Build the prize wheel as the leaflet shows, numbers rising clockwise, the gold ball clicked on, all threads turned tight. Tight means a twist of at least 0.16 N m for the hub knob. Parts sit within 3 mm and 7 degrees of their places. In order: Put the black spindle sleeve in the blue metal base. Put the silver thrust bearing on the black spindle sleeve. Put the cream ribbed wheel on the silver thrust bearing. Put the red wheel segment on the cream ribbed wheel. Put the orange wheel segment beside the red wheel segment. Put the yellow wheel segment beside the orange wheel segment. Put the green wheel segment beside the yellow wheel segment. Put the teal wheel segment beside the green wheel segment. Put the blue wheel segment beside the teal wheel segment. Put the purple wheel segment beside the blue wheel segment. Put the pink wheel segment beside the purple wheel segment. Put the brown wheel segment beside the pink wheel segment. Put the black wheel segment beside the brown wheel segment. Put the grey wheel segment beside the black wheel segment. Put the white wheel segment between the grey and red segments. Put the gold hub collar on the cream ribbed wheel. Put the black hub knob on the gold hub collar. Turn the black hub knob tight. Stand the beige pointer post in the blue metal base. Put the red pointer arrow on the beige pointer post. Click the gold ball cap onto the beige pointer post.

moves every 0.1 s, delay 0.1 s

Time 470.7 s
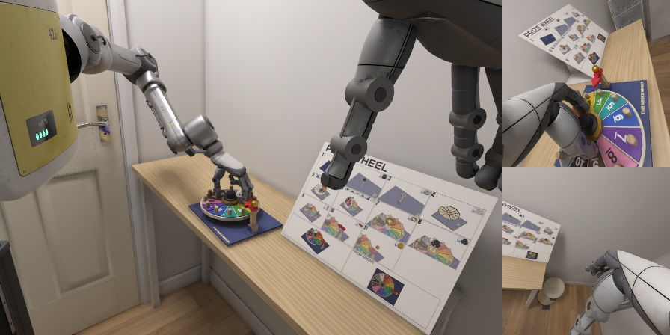C521 R533517308500600500598500517104t509490633i525612635m507613635r489613631e472498231 L489611471500600500402500521065t512490634i525409635m507409635r489457571e402519524

L499501500500497500500
L498501500500496500500
L498501500500496500500m500499501
hold
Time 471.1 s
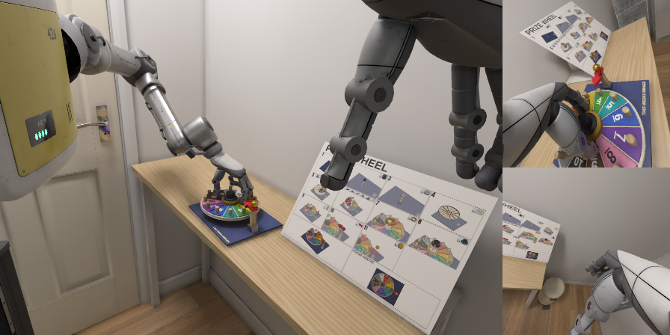C521 R532517308500600500598500517104t509490633i525612635m507613635r489613631e472498231 L489612471500600500401500516066t512490634i525409635m507409635r489457571e402521524

Lt500499500i500499500m499499501
L499502500
hold
hold
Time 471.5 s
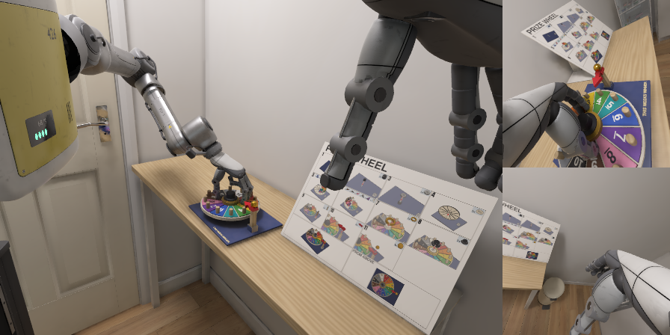C521 R532517308500600500598500517104t509490633i525612635m507613635r489613631e472498231 L489612470500600500401500516066t512490634i525408635m507409635r489457571e402521524

hold
L499501500
L498497500
L498491501
L499481500i500501500m500499500
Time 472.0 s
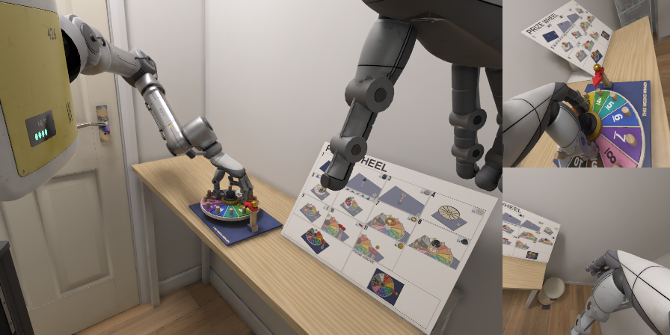C521 R533517308500600500598500517104t509490633i525612635m507613635r489613631e472499231 L488611471500600500401500516066t512490634i525408635m506408636r489457571e402520524

L499475500m501500500e504478503
L499474499
L499475500
L498467499
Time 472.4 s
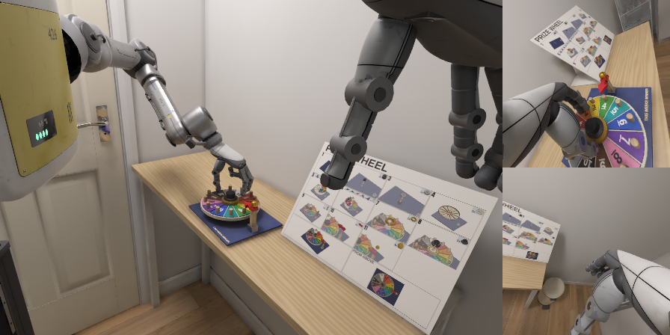C521 R532517308500600500598500517104t509490633i525612635m507613635r489613631e472499231 L488603471500600500401500516065t512490634i525409635m507408636r489457571e402513525

L497459499
L497470498e501470501
L498488499e507480500
Le511485500
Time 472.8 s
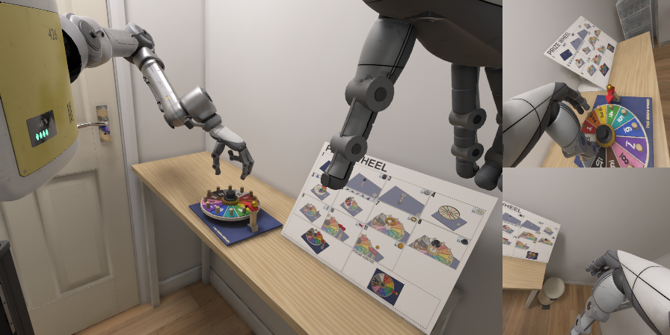C521 R532517308500600500598500517104t509490633i525612635m507613635r489613631e472498231 L488589470500600500401500515065t512490634i525409635m507408636r489457571e401501526

Le511489499
Le509489500
Le511488499
L498498499t500501500i500499500m500499500
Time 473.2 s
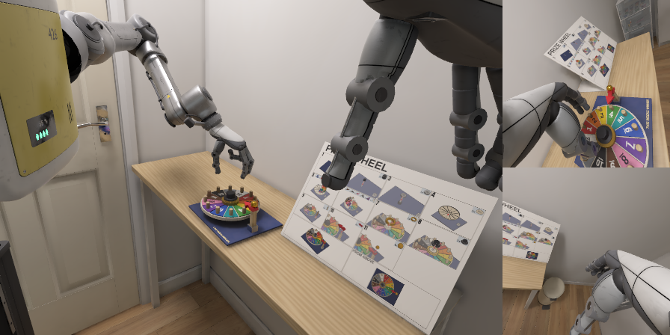C521 R533517308500600500598500517104t509490633i525612635m507613635r489613631e472498231 L488589470500600500401500516065t512490634i525409635m507408636r489457571e404496526

L495487497t500502500i500498500e502485498
L490475495
L489472494
L487479493e492481497
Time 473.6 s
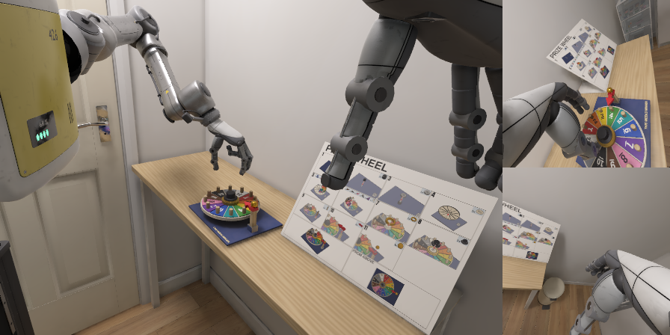C521 R533517308500600500598500517104t509490633i525612635m507613635r489613631e472499231 L486583469500600500401500515068t512491634i525407635m507407636r489457571e403487525

L489488495e499482497
L493495496e506486497
L496499498e506492498
hold
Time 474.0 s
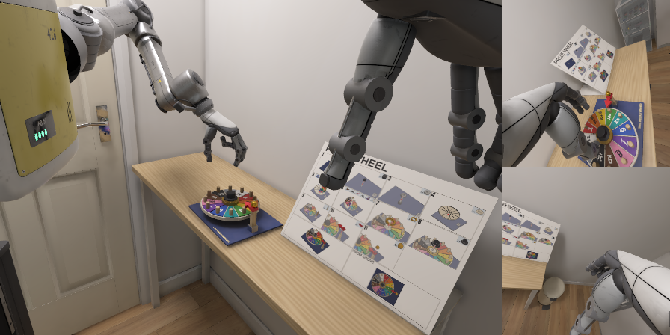C521 R532517308500600500598500517104t509490633i525612635m507613635r489613631e472499231 L482578468500600500401500515068t512491634i525407635m507407636r489457571e402482524

hold
hold
hold
hold
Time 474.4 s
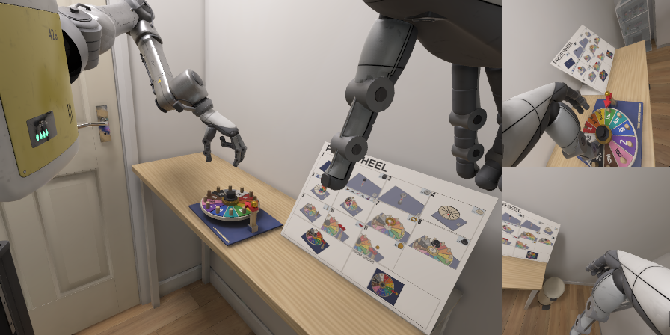C521 R532517308500600500598500517104t509490633i525612635m507613635r489613631e472499231 L482578468500600500401500515068t512491634i525407635m507407636r489457571e403481523

hold
hold
hold
hold
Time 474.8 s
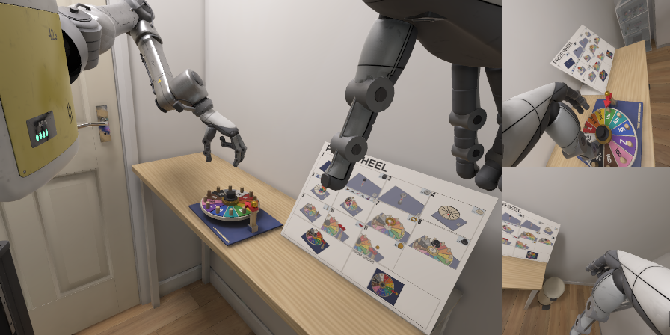C521 R533517308500600500598500517104t509490633i525612635m507613635r489613631e472499231 L482578467500600500401500516068t512491634i525407635m507407636r489457571e403481523

hold
hold
hold
hold
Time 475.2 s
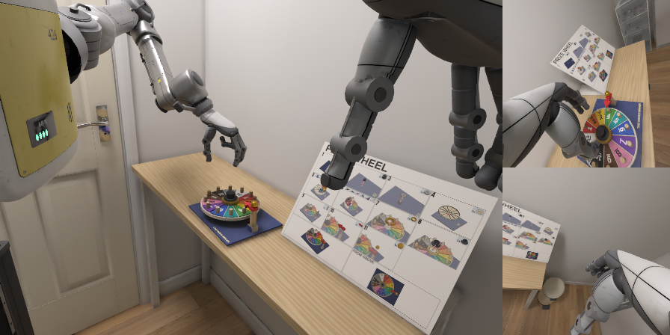C521 R532517308500600500598500517104t509490633i525612635m507613635r489613631e472499231 L482578467500600500401500516068t512491634i525407635m507407636r489457571e403481523

done
